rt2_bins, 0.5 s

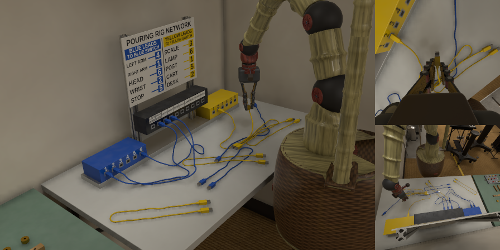R 435 -433 109, -1 -1 -100, -91 -41 1, 14. Base. Camera -66 1212 864, 40 -80 -44, -90 -42 -6

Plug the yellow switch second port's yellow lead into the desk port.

0 167 168 148 128 129 198 240 128 128 128
